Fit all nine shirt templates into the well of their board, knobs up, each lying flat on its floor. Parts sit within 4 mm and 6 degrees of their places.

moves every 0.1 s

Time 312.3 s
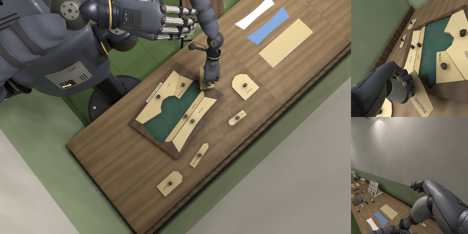C580 R498619335555564553582470451096t515488623i521606624m504606625r487607622l472604602e386607275 L539772344500600501504499600010t514468624i522444626m504441625r488448622l473446609e506675418

L470498469499514500500
L469498469499514500500
L469499469500514500500
L470499469500515500500
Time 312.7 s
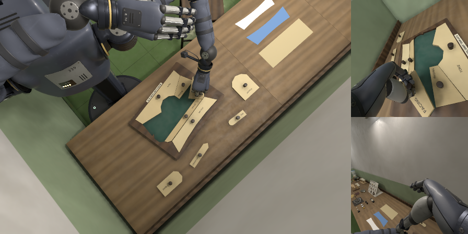C580 R498619335555564553582470451096t515488623i521606624m504606625r487607622l472604602e386607275 L526771331500600500526500597010t514467624i522444626m504441625r488448622l473446609e513673412

L470500470500515501500
L470500471500514501500t503488497i499508497
L468499471500514500500
L466499471500513500500
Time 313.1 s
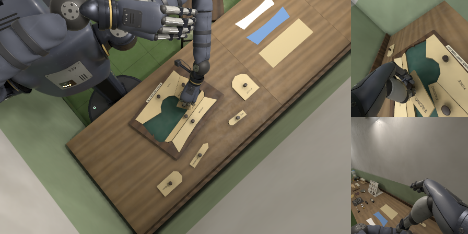C580 R498619335555564553582470451096t515488623i521606624m504606625r487607622l472604602e386607275 L512771319500600500546500589010t515467624i522444626m504441625r488448622l473446609e521674402

L466500471500512500500
L466501472500511500500
L464501473500511500500
L464500474499511500500
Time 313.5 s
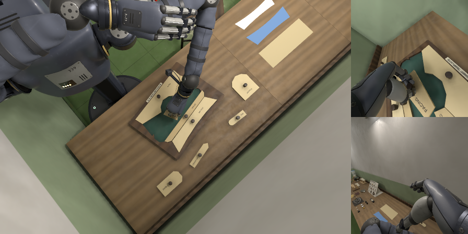C580 R498619335555564553582470451096t515488623i521606624m504606625r487607622l472604602e386607275 L497772307500600501560499580010t515467624i522444626m504441625r488448622l473446609e529678389

L465500475499512500500
L466500476500513500500
L465500476500513501500
L467501477500514500500
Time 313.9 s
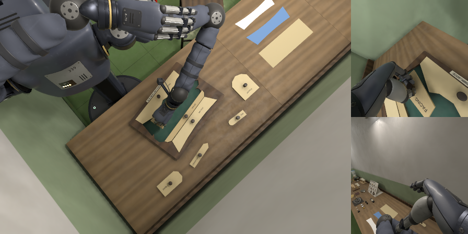C580 R498619335555564553582470451096t515488623i521606624m504606625r487607622l472604602e386607275 L482772296500600500574500567010t516467624i522444626m504441625r488448622l473446609e535684373

L471501480500515500500
L479504485500514500500
L488511491500512500500
L495517496500509500500t500489496
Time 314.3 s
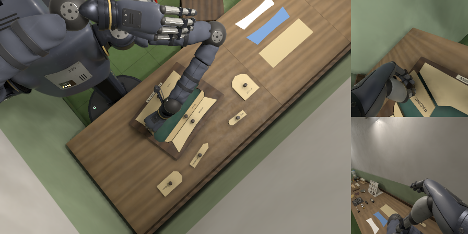C580 R498619335555564553582470451096t515488623i521606624m504606625r487607622l472604602e386607275 L475776291500600501586499551010t516467624i522444626m504441625r488448622l473446609e536689359

L498519500
L499515501e500504493
L500507501
hold
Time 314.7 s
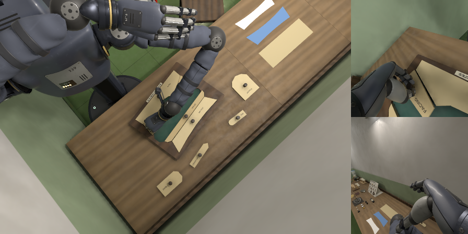C580 R498619335555564553582470451096t515488623i521606624m504606625r487607622l472604602e386607275 L474781291500600501587499549010t515467624i522444625m504441625r488448622l473446609e536691355

hold
hold
L499500500500499500500
L498500499
L498501499
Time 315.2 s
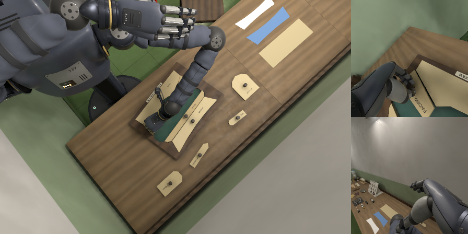C580 R498619335555564553582470451096t515488623i521606624m504606625r487607622l472604602e386607275 L474781291500600501587499550010t515467624i522444625m504441625r488448622l473446609e536691355

L499502500
L499503500
L500504500
L500504500t501489497i499509497m501505498
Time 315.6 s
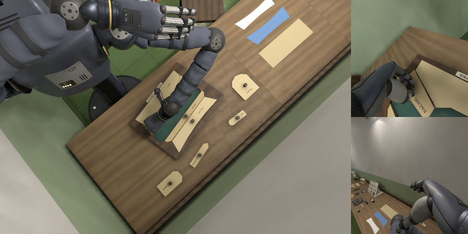C580 R498619335555564553582470451096t515488623i521606624m504606625r487607622l472604602e386607275 L474782291500600501587500550010t515467624i522444625m504441625r488448622l473446609e536692354

L500504499
L500504499
L500503500
hold
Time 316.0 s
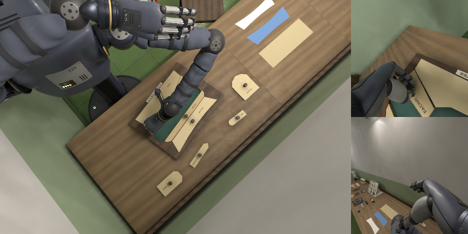C580 R498619335555564553582470451096t515488623i521606624m504606625r487607622l472604602e386607275 L474784291500600501587500550010t515468624i522445625m504441625r488448622l473446609e536693353

hold
L499500501500499500500
L498500501
hold
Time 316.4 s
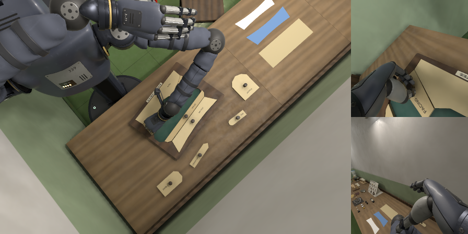C580 R498619335555564553582470451096t515488623i521606624m504606625r487607622l472604602e386607275 L474784291500600501586500551010t515468624i522446625m504441625r488448622l473446609e536693354

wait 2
Lt501494498i499504498m500502499
Lt500499500i500499500m500501500
Lt500501500i500498500m500498500r500498500l500498500
Lt500502500i500497500m500497500r500497500l500497500
Lt500503500i500496500m500496500r500495500l500495500
Lt500508500i500488500m500492500r500492499l500491500
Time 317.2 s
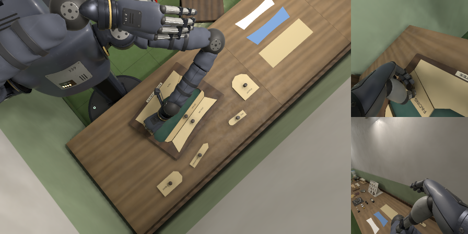C580 R498619335555564553582470451096t515488623i521606624m504606625r487607622l472604602e386607275 L474784291500600501586500551016t514471624i522442625m504438625r488445622l473444609e536693354

Li500487500m500492500r500488500l500488500
Lt501504500r500491500
Lm500497500r500490500l500490500
hold
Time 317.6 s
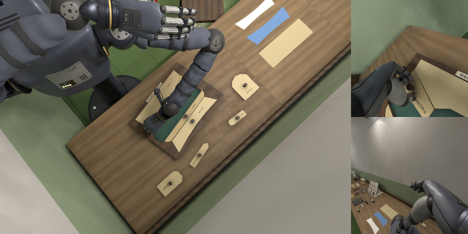C580 R498619335555564553582470451096t515488623i521606624m504606625r487607622l472604602e386607275 L474784291500600501586500551032t515477624i522430625m504430625r488434622l473431609e536693354

Li499500500
hold
hold
L500496500
